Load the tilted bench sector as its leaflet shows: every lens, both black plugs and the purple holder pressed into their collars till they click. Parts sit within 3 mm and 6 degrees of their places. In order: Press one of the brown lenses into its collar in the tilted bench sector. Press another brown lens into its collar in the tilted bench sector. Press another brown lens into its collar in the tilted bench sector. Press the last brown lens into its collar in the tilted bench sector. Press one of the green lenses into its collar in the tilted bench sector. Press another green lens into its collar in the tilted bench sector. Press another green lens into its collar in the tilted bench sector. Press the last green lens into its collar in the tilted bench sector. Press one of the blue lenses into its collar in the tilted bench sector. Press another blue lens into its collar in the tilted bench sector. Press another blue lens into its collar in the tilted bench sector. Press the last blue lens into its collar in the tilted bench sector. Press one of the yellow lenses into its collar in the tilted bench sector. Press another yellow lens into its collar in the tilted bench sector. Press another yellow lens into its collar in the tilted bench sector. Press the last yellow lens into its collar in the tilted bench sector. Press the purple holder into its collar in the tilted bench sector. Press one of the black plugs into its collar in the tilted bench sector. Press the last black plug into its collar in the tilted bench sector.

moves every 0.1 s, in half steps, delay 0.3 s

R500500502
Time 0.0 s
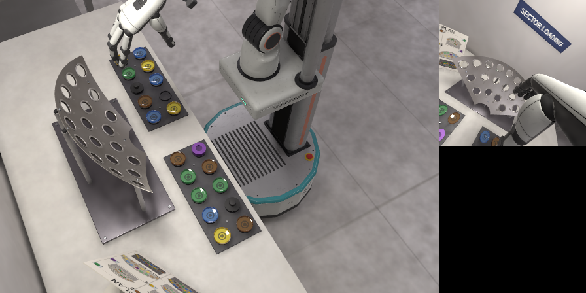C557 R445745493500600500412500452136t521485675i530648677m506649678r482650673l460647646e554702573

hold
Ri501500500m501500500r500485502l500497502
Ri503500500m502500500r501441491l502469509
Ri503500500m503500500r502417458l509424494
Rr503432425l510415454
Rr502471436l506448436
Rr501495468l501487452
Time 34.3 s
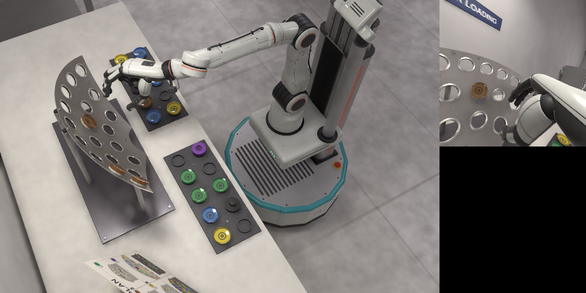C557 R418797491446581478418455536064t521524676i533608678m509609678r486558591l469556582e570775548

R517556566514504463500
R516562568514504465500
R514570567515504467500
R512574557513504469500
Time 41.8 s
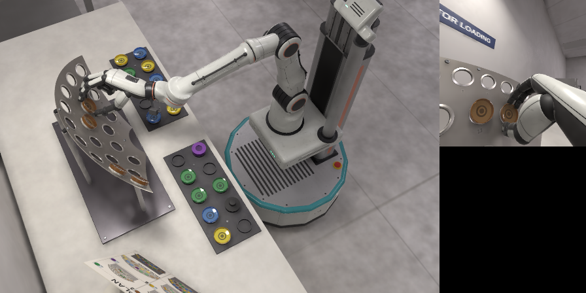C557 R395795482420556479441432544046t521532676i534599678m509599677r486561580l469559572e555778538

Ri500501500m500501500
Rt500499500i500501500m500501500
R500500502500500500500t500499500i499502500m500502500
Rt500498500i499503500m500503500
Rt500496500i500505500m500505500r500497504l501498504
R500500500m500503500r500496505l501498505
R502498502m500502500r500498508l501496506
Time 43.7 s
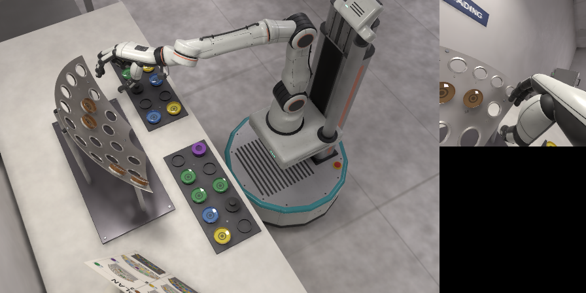C557 R408796512441579484423450539064t521524676i534609678m509609678r486557594l470556584e569775548

R498544585510500466500
R496548584511502468500
R494552582511502468500
R494558580509500470500
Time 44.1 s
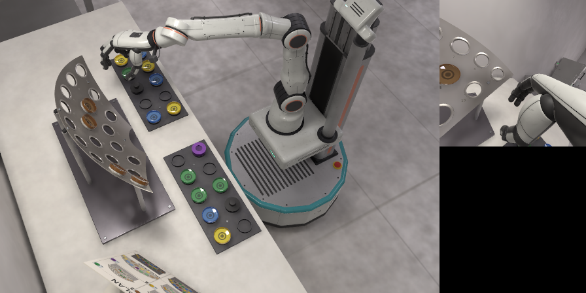C557 R409805531463592490412469537064t521524676i534609678m509609678r486557594l470556584e564776548

R494562572507500472500
R496564562506502477500
R499556539506502485500
R499542518505500493500
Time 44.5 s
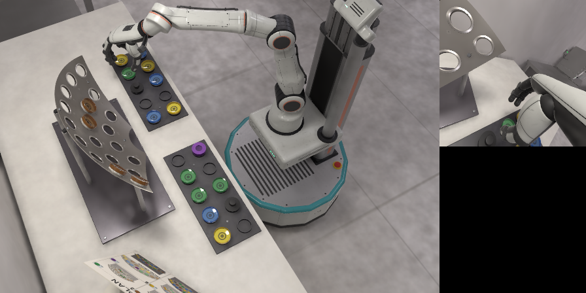C557 R409817550487599496407489536064t521524676i534609678m509609678r486557594l470556584e552778549

R501522506
hold
hold
hold
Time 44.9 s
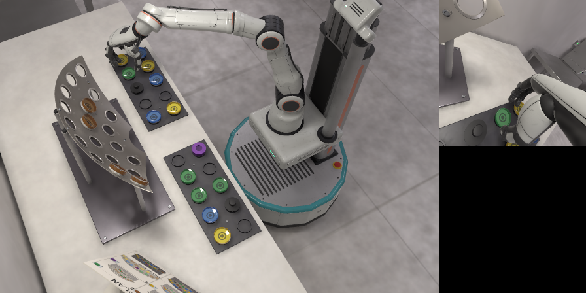C557 R409831559500600500407500536064t521524676i534609678m509609678r486557594l470556584e545780550

hold
hold
hold
R502498498
hold
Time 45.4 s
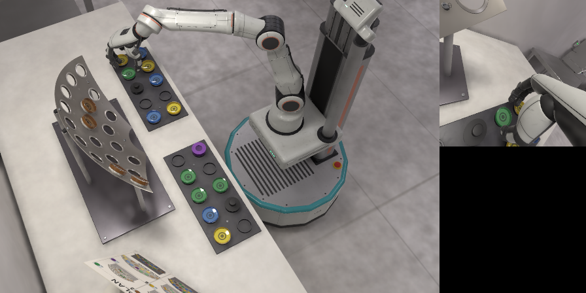C557 R409831559499600500407499536064t521524676i534609678m509609678r486557594l470556584e545780550

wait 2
R502512502
R502524502t500503500i500498500m500497500
R504532499t500505500i500496500m500495500
R502528500i500496500m500495500
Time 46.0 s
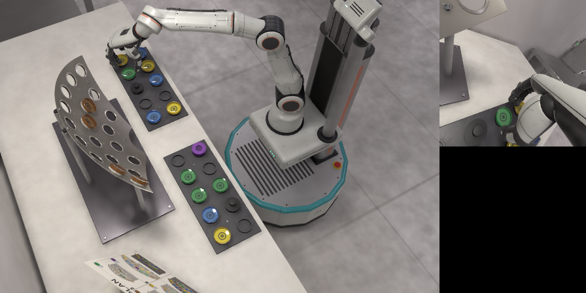C557 R409831559499600500407499536064t521524676i534609678m509609678r486557594l470556584e545780550

R502524500t500504500i500496500m500495500
R502518502t500503500i500496500m500495500
R502508500t500503500i500496500m500495500
Rt500499500i500496500m500495500
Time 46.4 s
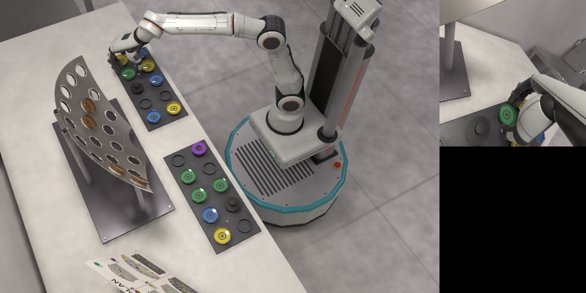C557 R409838559499600500407499536055t522528676i534605678m509604678r486557594l470556584e546780550

Ri500496500m500500499
Rt500507499i500498500m500497499r500500499
Rt501523496i499492499m500490497r500500496l500500497
Rt503535491i498485497m500483495l500500496
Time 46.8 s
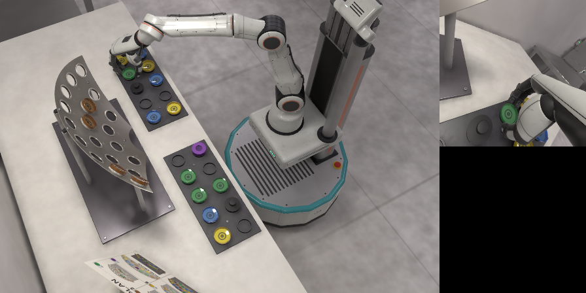C557 R409840559499600500407499536050t522529677i534601678m509599678r486557594l470556584e546780550

Rt503538489i498483495m499481493r500500496l501500496
Rt503538489i498481495m499479493r500500496l501501496
R502496502r500500496
R502478500500500502500r499501496l500501497
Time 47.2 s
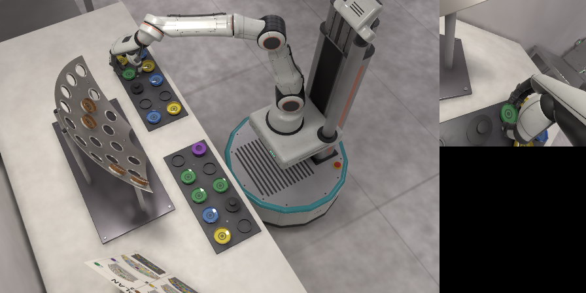C557 R409840559499600500407499536046t522532676i534600678m509599678r486557590l470556581e546780550

R505454491499500504500t503539488r499501496l500501497
R511434472498500513500
R516428451497498519500r500501496l500501497
R521432431496498523500
